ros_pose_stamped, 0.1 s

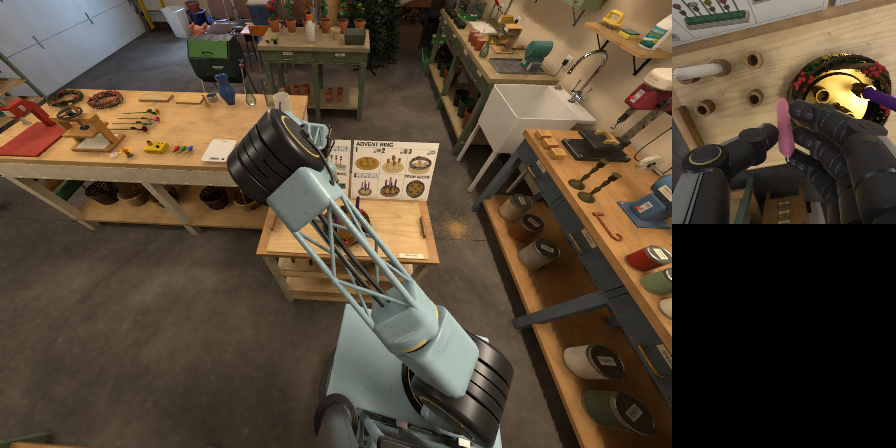R 665 440 216, 1 0 -100, -8 -100 -1, 12, tips 0 -17 175, 30 13 177, 0 18 179, -30 13 177. Camera 10 221 964, 55 13 -83, 23 -97 0
pose: {position: {x: 0.6651, y: 0.4395, z: 0.2158}, orientation: {x: -0.999, y: 0.039, z: -0.003, w: 0.003}}
gripper: {position: 0.0122}
thumb: {thumb_x: 0.0000, thumb_y: -0.0173, thumb_z: 0.1752}
index: {index_x: 0.0303, index_y: 0.0133, index_z: 0.1769}
middle: {middle_x: 0.0000, middle_y: 0.0182, middle_z: 0.1785}
ring: {ring_x: -0.0303, ring_y: 0.0134, ring_z: 0.1770}

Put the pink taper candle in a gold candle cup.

pose: {position: {x: 0.6692, y: 0.3842, z: 0.2195}, orientation: {x: -0.999, y: 0.052, z: 0.002, w: 0.000}}
gripper: {position: 0.0000}
thumb: {thumb_x: 0.0000, thumb_y: -0.0157, thumb_z: 0.1748}
index: {index_x: 0.0303, index_y: 0.0135, index_z: 0.1771}
middle: {middle_x: 0.0000, middle_y: 0.0126, middle_z: 0.1776}
ring: {ring_x: -0.0303, ring_y: 0.0131, ring_z: 0.1773}
